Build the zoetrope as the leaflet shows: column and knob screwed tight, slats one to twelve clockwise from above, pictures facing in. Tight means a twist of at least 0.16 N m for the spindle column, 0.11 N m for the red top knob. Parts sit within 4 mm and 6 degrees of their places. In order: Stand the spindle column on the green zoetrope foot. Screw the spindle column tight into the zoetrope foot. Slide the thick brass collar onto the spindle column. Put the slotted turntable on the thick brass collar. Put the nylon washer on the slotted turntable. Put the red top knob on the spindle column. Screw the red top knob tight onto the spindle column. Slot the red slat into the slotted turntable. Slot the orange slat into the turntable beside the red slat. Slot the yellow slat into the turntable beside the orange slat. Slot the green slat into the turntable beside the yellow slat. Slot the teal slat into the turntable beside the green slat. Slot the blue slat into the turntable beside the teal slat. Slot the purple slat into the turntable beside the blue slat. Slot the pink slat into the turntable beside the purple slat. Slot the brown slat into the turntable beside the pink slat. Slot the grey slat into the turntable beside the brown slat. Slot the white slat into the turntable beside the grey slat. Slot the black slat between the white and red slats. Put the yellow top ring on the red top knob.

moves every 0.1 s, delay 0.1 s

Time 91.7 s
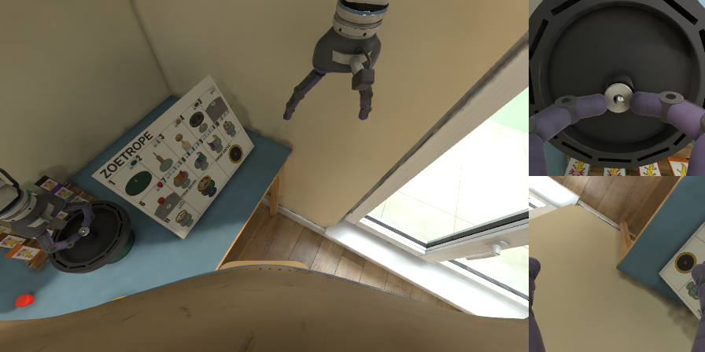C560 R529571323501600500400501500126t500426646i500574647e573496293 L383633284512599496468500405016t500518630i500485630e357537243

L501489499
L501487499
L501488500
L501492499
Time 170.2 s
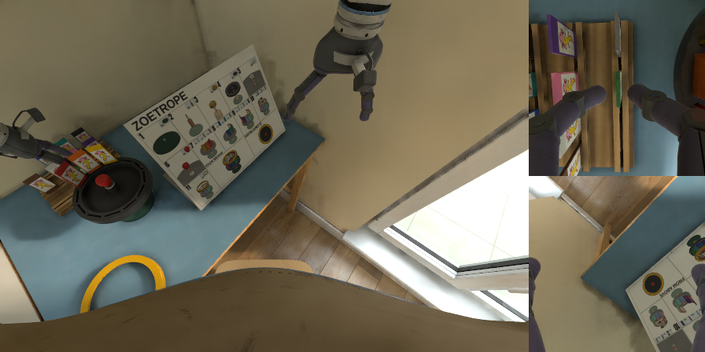C560 R529571322501600500400501500126t500426646i500574647e574496292 L366618330518594530580504441017t500517646i500483647e361532258

hold
hold
hold
L501505499
L502511499501499500500
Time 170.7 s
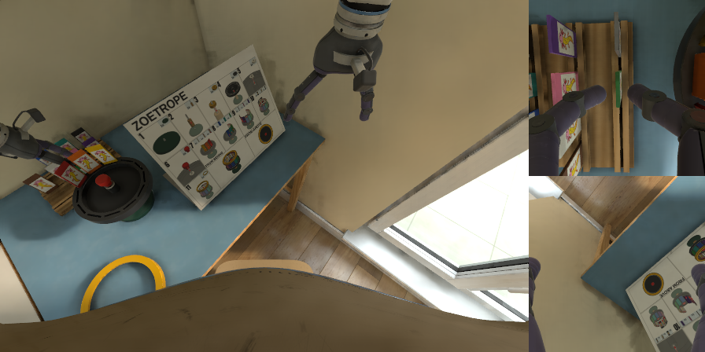C560 R529571322501600500400501500126t500426646i500574647e573496292 L366618330518594530580504441017t500517646i500483647e361532258

L502513500
L501511500t500496500i500505500
L501508499
L501506499t500496500i500505500
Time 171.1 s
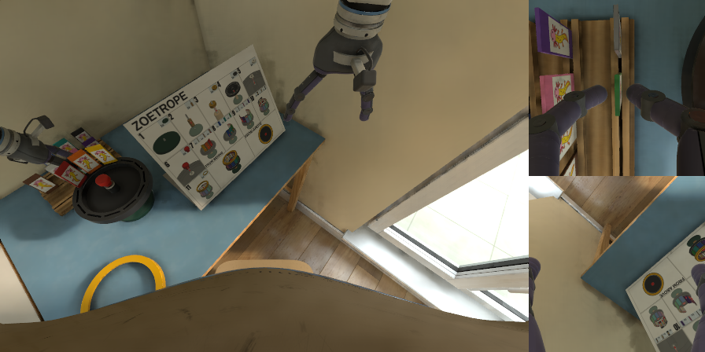C560 R528571322501600500400501500126t500426646i500574647e573496292 L366624330517594531581504441013t500515646i500485647e362534259

L501503499t500496501i500505500
L501501499t500496501i500505500
Lt500495500i500505500
L502499499t500494500i500506500
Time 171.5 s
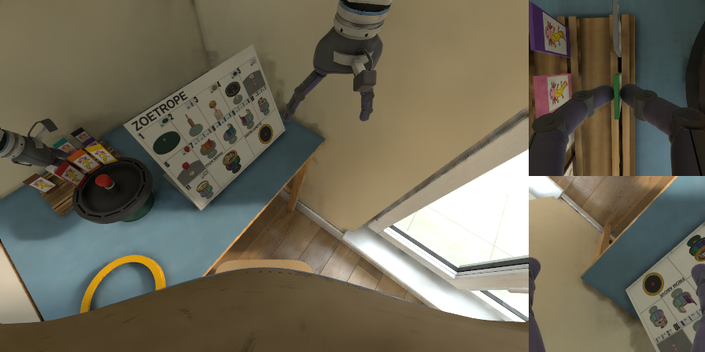C560 R529571322501600500400501500126t500426646i500574647e573496292 L366626330517594531581504441003t500510647i500491647e362535259

Lt500496498i500505497
Lt500493496i500512494
L501496499t500489494i500518490
L500484499
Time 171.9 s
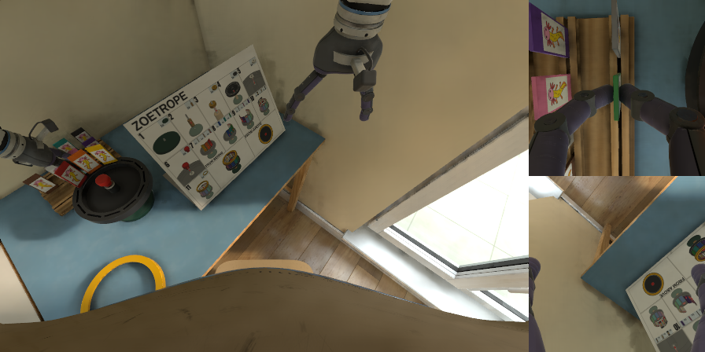C560 R528571322501600500400501500126t500426646i500574647e573496292 L367626330517594531581504441000t500508646i500492647e362535259

L501469498t500489495i500518491
L504453498500502500500
L509441498499506500500
L517437498499514500500
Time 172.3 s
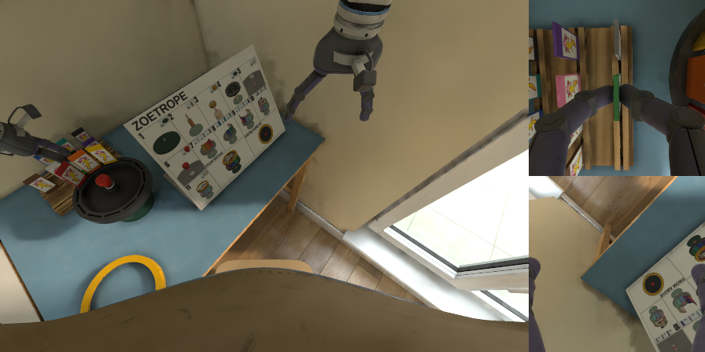C560 R529571322501600500400501500126t500426646i500574647e574496292 L367612330518593531580505440000t500508646i500493646e361532256

L526438499499523500500e508473513
L536443499499532500500e514468522
L542448500499538500500e521461528
L545451500499541500500e529456532
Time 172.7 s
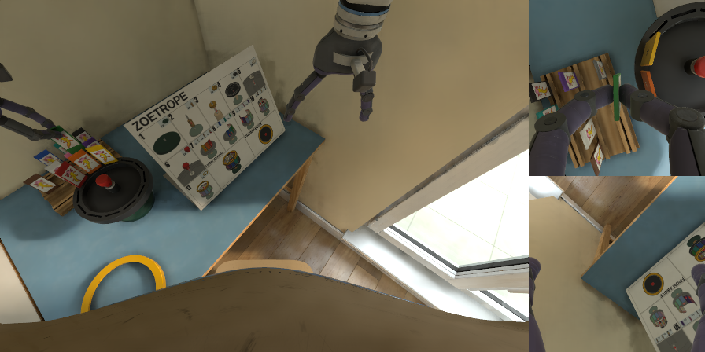C560 R529571322501600500400501500126t500426646i500574647e573496293 L379588330527593523553505415000t500508646i500493646e363522259

L542456500499539500500e535456531
L538469500499534500500
L533485500500529500500
L524512499500521500500
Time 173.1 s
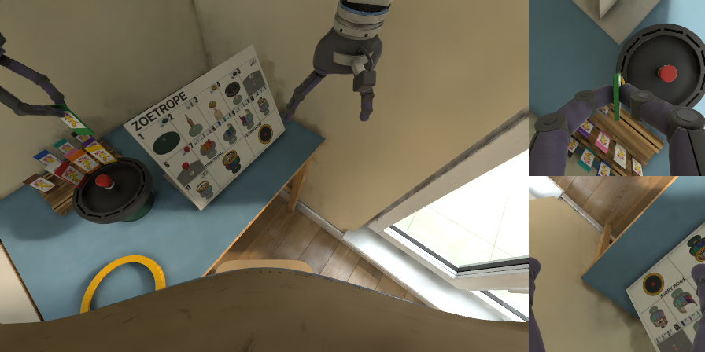C560 R528571322501600500400501500126t500426646i500574647e573496292 L395573330534594505503505400000t500508646i500493646e374506270

L515533499500513500500
L508546499499507500500
L504550499
L502542498
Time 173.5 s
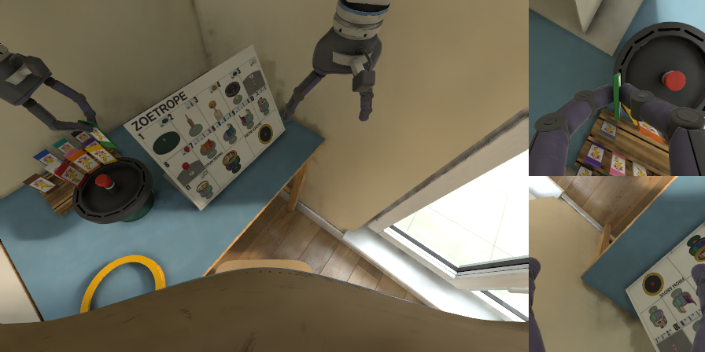C560 R528571322501600500400501500126t500426646i500574647e573496292 L401588330534594498485503401000t500508646i500493646e377510276

L502527498
L502513498
hold
hold
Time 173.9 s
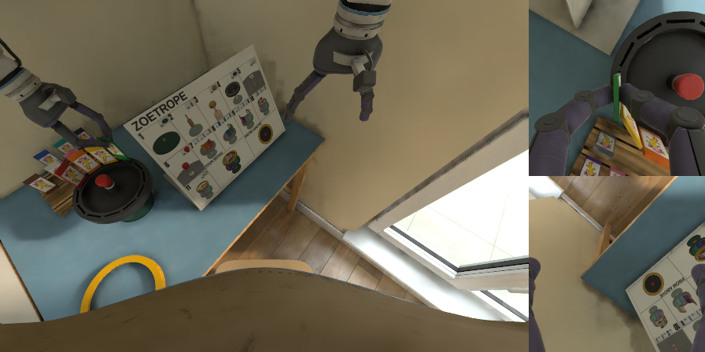C560 R528571322500600500400500500126t500426646i500574647e573496292 L401599330534594498486504401000t500508646i500493646e375517277

L501498499501500500500
hold
hold
hold
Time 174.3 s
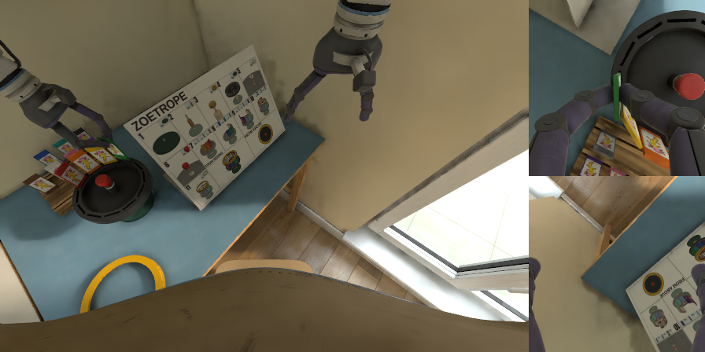C560 R528571322501600500400501500126t500426646i500574647e573496292 L401599330534594499486504401000t500508646i500493646e375517276

L501499499500499499500
L502501500
L502502500
L501503499
L501504498
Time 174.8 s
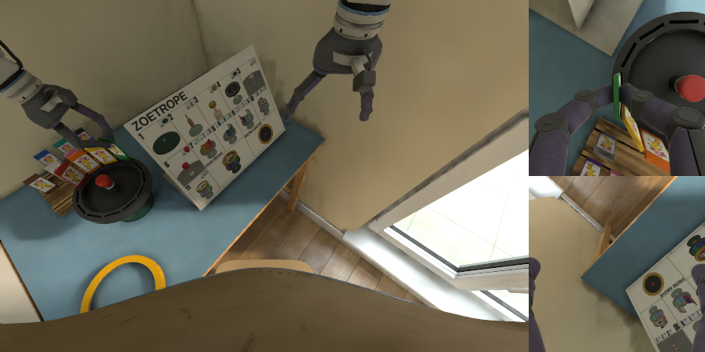C560 R528571322501600500400501500126t500426646i500574647e573496292 L401600330535594499487504401000t500508646i500493646e375518277

L501504498
L501504498e503507505
L501504499e501508504
L501498499e503499503
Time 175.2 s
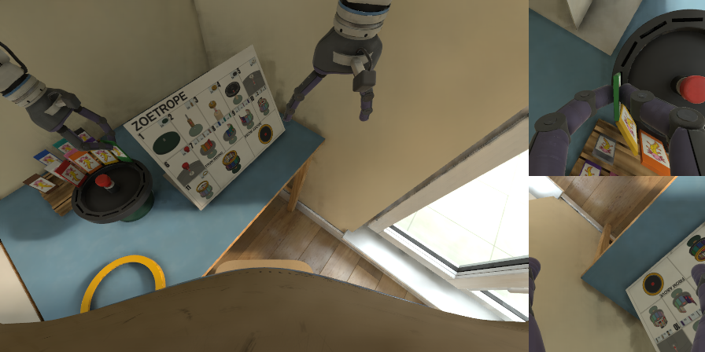C560 R528571322500600500400500500126t500426646i500574647e573496293 L401602330536593499486504401000t500508646i500493646e374521277

Le504496503
hold
hold
hold
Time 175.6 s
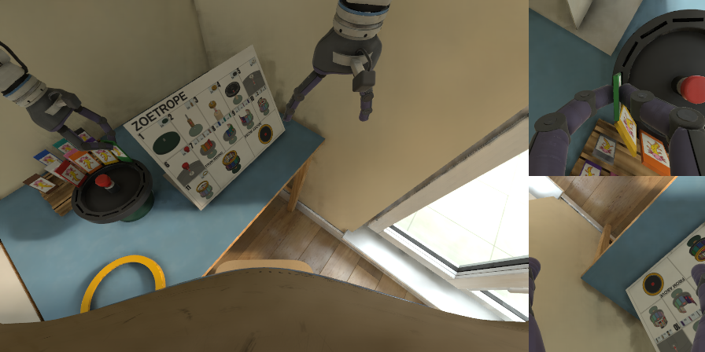C560 R528571322501600500400501500126t500426646i500574647e573496292 L401602331535594499486504401000t500508646i500493646e375519277

hold
L501493498
L501489498
L501490499
hold
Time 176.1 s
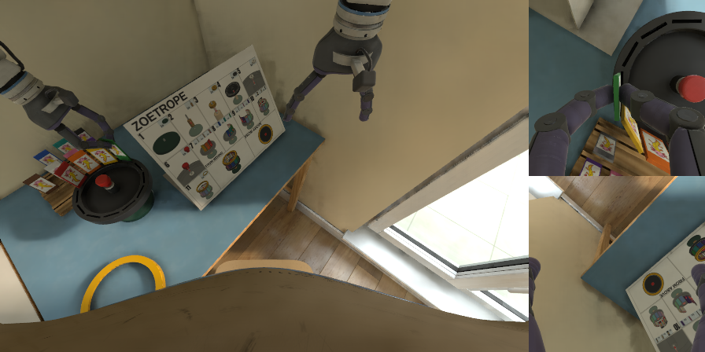C560 R528571322501600500400501500126t500426646i500574647e573496292 L401600330535594499487505401000t500508646i500493646e374518276

hold
hold
hold
L502499497499501500500
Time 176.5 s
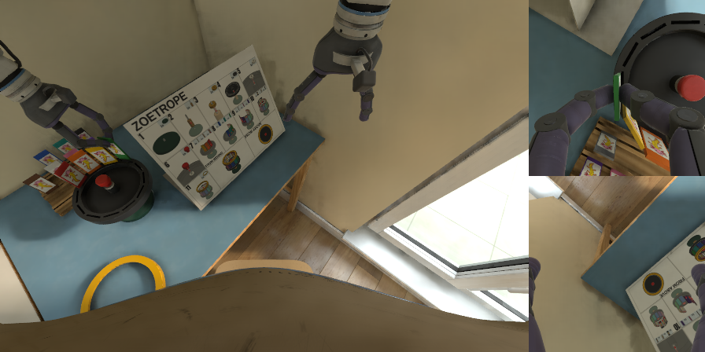C560 R528571322501600500400501500126t500426646i500574647e573496292 L401599331535594499487504401000t500508646i500493646e375518277

L503500496499502500500
L502501497
L501502498500501500500
L501503499
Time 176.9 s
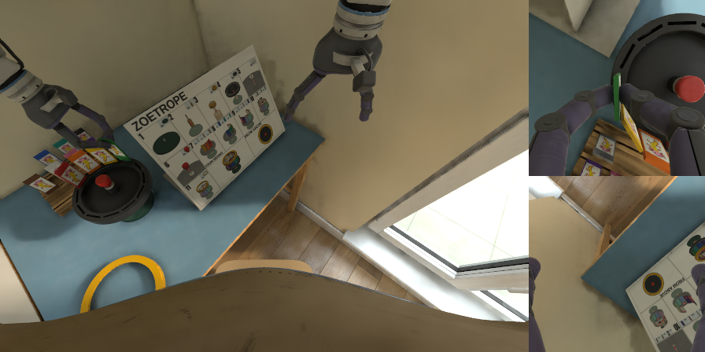C560 R528571322501600500400501500126t500426646i500574647e573496292 L402600330535593498485503401000t500508646i500493646e375518277

L502504499
L502504499
L501503498
L501503498
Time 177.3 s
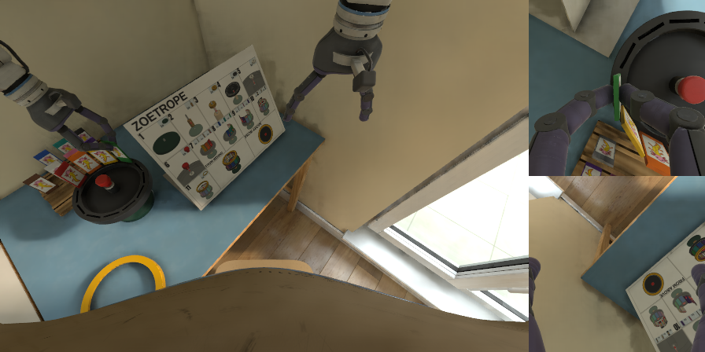C560 R528571322501600500400501500126t500426646i500574647e573496292 L402602330536593497484503401000t500508646i500493646e375519278

L501503498
L500503499
L500503499
L501502498
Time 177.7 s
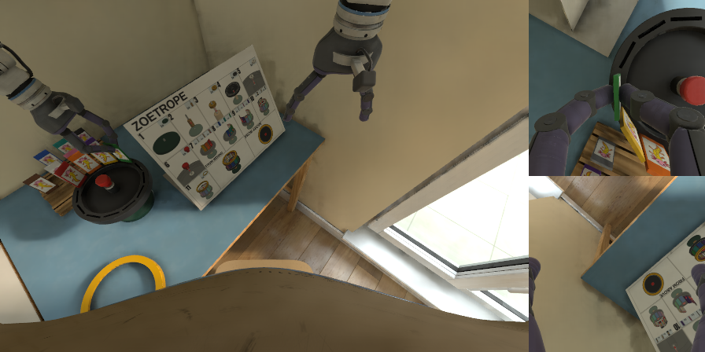C560 R528571322501600500400501500126t500426646i500574647e573496292 L401604330536593497484503401000t500508646i500493646e375520278

hold
hold
L501498499
L501498499500499500500
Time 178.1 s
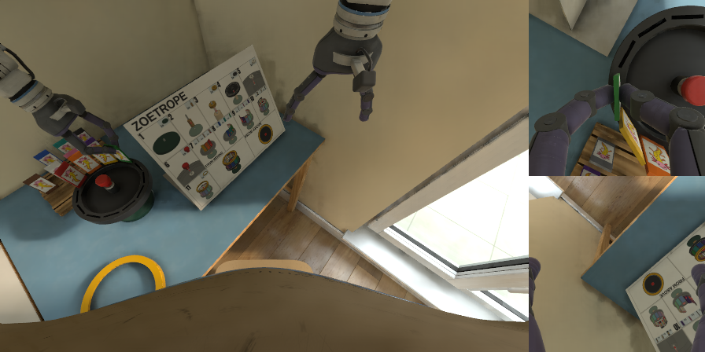C560 R528571322501600500400501500126t500426646i500574647e573496292 L401605330536593498484503401000t500508646i500493646e375521278

L498498499500495500500
L493498499500490500500
L490498498500486500500
L490498498500484500500
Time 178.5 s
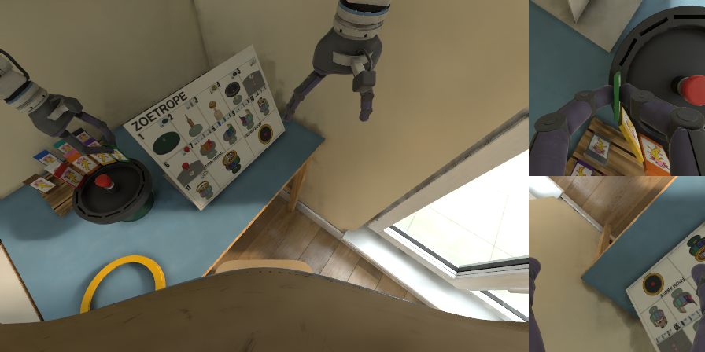C560 R528571322500600500400500500126t500426646i500574647e573496292 L399605330536593501494503400000t500508646i500493646e373522276

L489499497500482500500
L489499497500482500500
L490499496500483501500
L490499495500483501500t500491496i500514494
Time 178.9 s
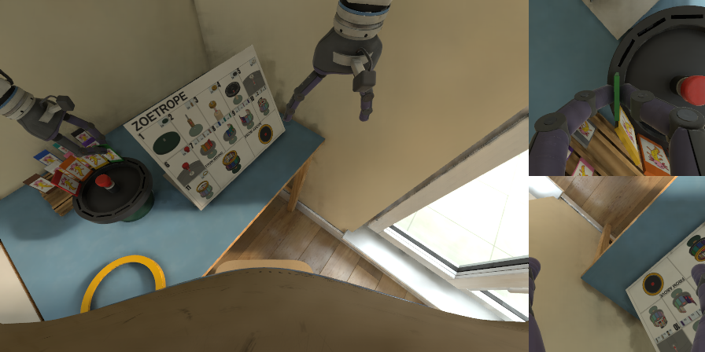C560 R528571322501600500400501500126t500426646i500574647e573496292 L394605330535593510520503402000t500508646i500493646e368524270

L491499495500485500500t500497499i500505498
L493499495500488500500t500501500i500499500
L496499497500492500500t500503500i500497500
L499498498t500505500i500496500
